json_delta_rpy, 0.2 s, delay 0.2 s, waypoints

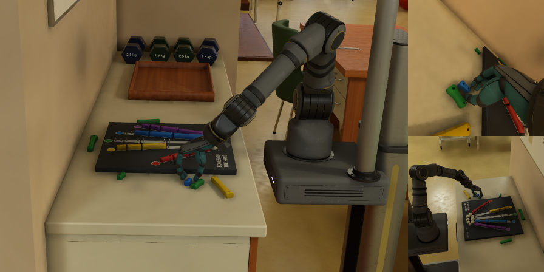R 414 267 14, 4 -2 -100, 93 -35 4, 19, tips 13 23 104, 18 55 105, 3 55 105. Base. Camera 466 1688 658, -5 -93 -35, -100 4 4

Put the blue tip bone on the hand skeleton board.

{"arm": {"position": {"x": 5.6, "y": 13.6, "z": -0.7}, "rotation": {"roll": 0.0, "pitch": 0.0, "yaw": 0.4}, "thumb": {"thumb_x": 0.2, "thumb_y": -0.1, "thumb_z": 0.0}, "index": {"index_x": 0.0, "index_y": 0.2, "index_z": 0.1}, "middle": {"middle_x": 0.0, "middle_y": -0.1, "middle_z": 0.0}}, "base": {"forward": 0.0, "left": -0.2, "turn_left": 0.0}}
